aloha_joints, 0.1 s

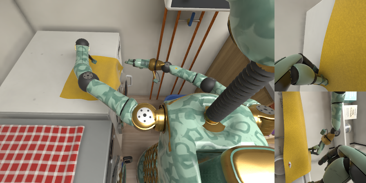R joints 65 -13 105 52 131 12 74, 455 250 862, 53 63 -57, -22 75 63, 28, tips 13 11 104, 13 68 106, 5 37 62. L joints 104 63 71 51 -99 -47 -26, 491 525 867, 1 55 -83, -99 14 8, 0, tips 14 -38 105, 14 -46 106, 5 -38 53. Torso joints 573. Camera -115 217 1439, 56 -1 -83, 1 -100 2
[1.811, 1.099, 1.239, 0.898, -1.720, -0.817, -0.456, 0.00, 0.014, -0.038, 0.105, 0.014, -0.046, 0.106, 0.005, -0.038, 0.053, 1.131, -0.220, 1.827, 0.900, 2.290, 0.214, 1.293, 0.35, 0.013, 0.011, 0.104, 0.013, 0.068, 0.106, 0.005, 0.037, 0.062, 0.573]

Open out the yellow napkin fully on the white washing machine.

[1.804, 1.120, 1.226, 0.901, -1.750, -0.769, -0.427, 0.00, 0.015, -0.058, 0.097, 0.017, -0.026, 0.097, 0.005, -0.038, 0.052, 1.151, -0.035, 1.741, 1.136, 2.287, 0.147, 1.381, 0.36, 0.013, 0.011, 0.104, 0.013, 0.068, 0.105, 0.005, 0.037, 0.062, 0.573]
